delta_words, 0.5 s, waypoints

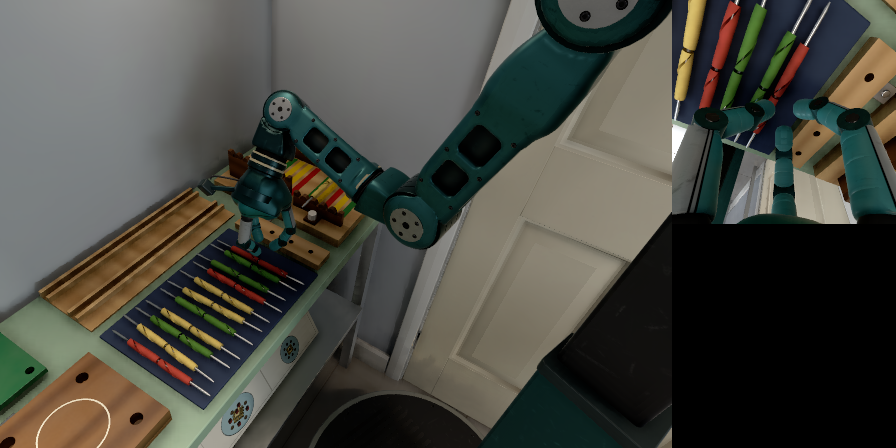R -75 599 590, 0 100 0, 51 0 86, 22, tips 0 -19 152, 17 10 152, -17 10 153. Base. Camera 653, 7 67 74, 99 -10 0

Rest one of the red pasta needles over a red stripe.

R left 1 down 36 away 3 ccw 1 open 1i500501500m500501500 B500500500
